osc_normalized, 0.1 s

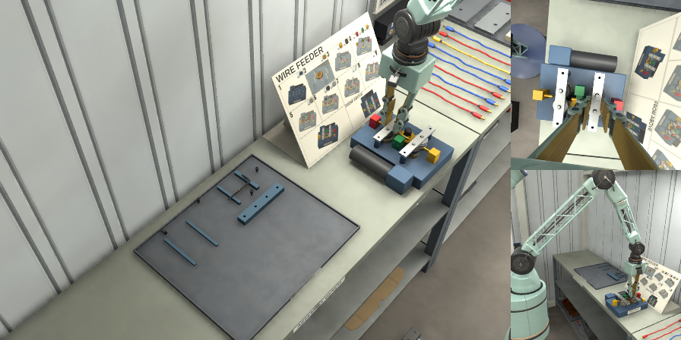R 699 -215 883, 2 2 -100, 100 -1 1, 25. Base. Camera 122 929 2099, 46 -46 -76, -73 -69 -3

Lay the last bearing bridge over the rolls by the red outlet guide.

[0.000, 0.000, 0.000, 0.000, 0.000, 0.000, 0.57, 0.000, 0.000, 0.000]
